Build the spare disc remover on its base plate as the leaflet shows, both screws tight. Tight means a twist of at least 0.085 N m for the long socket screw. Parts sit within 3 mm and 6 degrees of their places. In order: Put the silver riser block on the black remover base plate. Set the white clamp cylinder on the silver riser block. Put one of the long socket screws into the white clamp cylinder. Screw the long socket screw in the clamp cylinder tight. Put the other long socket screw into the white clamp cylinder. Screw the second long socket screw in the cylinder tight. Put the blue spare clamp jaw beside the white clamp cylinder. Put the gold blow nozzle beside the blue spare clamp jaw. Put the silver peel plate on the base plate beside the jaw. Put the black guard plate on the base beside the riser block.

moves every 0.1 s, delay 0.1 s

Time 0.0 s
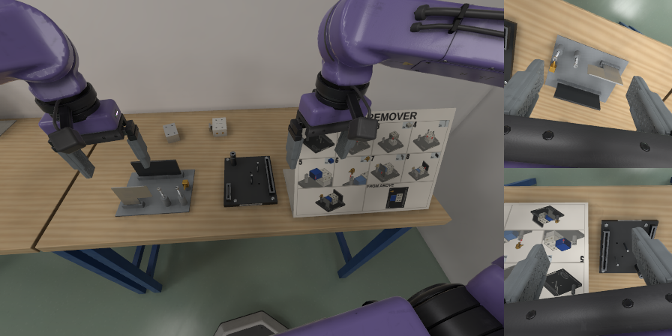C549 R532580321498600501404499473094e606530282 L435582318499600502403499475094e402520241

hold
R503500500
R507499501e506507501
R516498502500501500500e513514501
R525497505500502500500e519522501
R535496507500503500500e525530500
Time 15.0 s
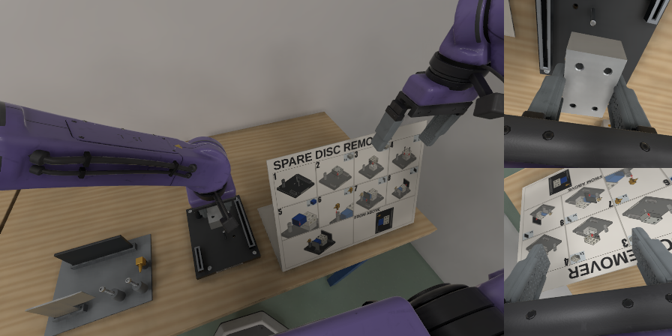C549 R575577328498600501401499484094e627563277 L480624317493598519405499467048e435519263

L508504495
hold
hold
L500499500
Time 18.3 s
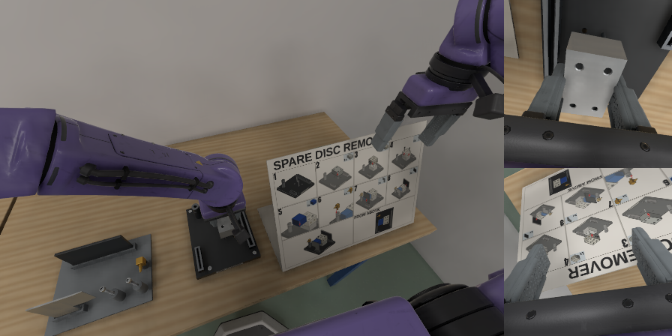C549 R575577328498600501401499484094e627563278 L483631316493598518405500468048e439522266

L499500500
L499501500
L499502499
L500502499
L500503500
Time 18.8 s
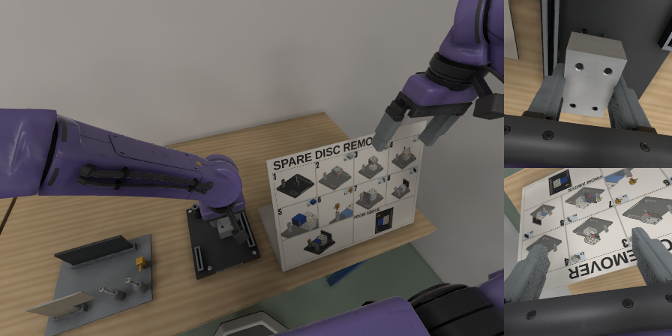C549 R575577328498600501401499484094e627563278 L483632316494598518405500468048e439522267

L499503500
L499503500
L499503499
L499504499
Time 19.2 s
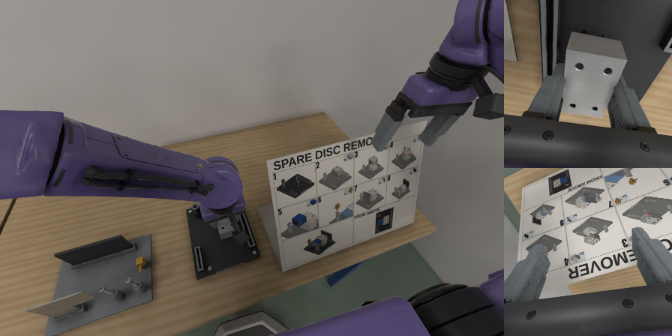C549 R575577328498600501401499484094e627563278 L483633316493598518405500468048e439522267

L499504499
L499503500500500501500
L499503500
L499503500
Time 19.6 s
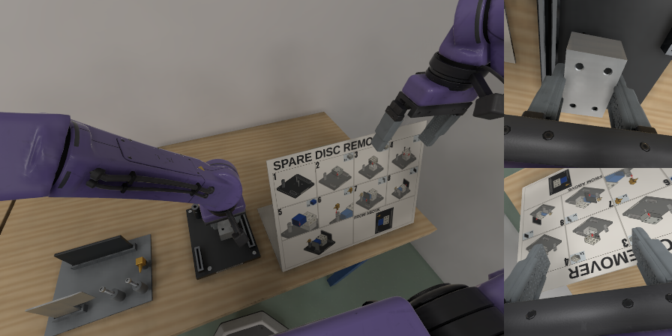C549 R575577328498600501401499484094e627563277 L483635315493598518405500468048e440522267

L499503499
L499502499
hold
hold
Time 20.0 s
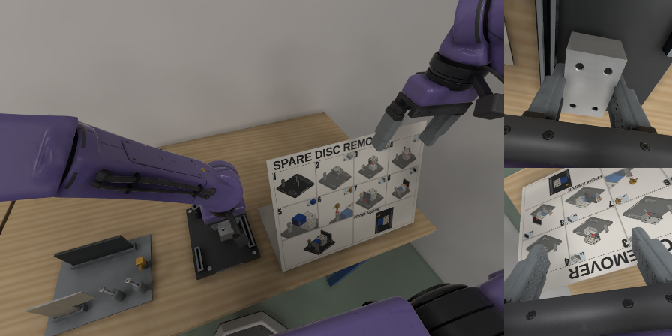C549 R575577328498600501401499484094e627563277 L483636315493598518405499468048e441523268

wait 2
L499501499
L499503499
L499505499
L499505500
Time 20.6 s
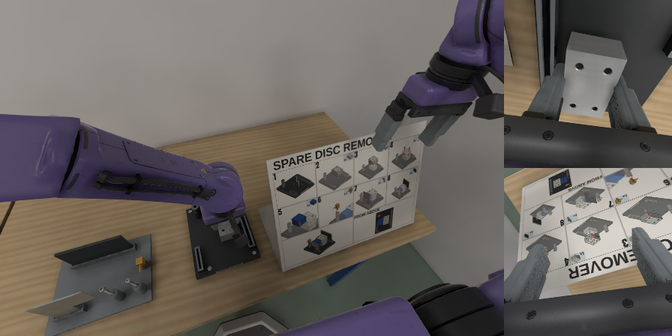C549 R575577328498600501401499484094e627563277 L483637315493598518405499468048e442523268

L499505500
L500505500
L500505500
L500505500
